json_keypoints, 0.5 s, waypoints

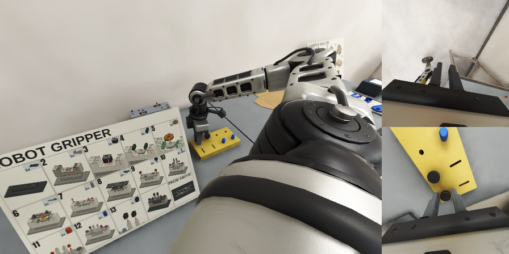R 320 -448 49, 0 0 -100, -73 68 0, 31. L 379 500 233, -1 0 -100, 92 -40 -1, 18. Base. Head -55 41. Camera 88 -69 504, 43 -61 -66, -82 -57 0
{"right": {"points": [319.6, -448.0, 168.8, 338.6, -465.4, 48.8, 301.4, -430.8, 48.7]}, "left": {"points": [379.9, 500.1, 352.6, 396.5, 492.6, 232.5, 362.0, 507.5, 232.7]}, "base": [0.0, 0.0, 0.000], "head": [-0.959, 0.721]}

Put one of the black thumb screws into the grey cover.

{"right": {"points": [320.4, -447.4, 185.7, 328.3, -454.4, 65.8, 313.2, -440.5, 65.7]}, "base": [-0.1, 0.0, 0.000]}
